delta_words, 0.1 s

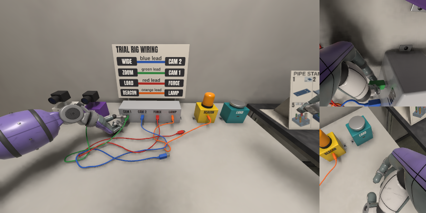R 346 150 215, -66 75 5, 62 50 61, 10, tips 17 29 106, 18 65 108, 6 43 74, -10 40 66. L -180 343 436, 78 5 62, -1 -100 9, 0, tips 14 -37 124, 16 -58 126, 7 -45 63, -10 -43 56. Base. Camera 393, 0 52 85, 100 0 0

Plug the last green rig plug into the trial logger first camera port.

R away 1 close 1t500500499i500500499m500500500r500500500 L right 1 up 4 away 8 tipaway 0t505468484i507533482m500500501r500500499 B500500500
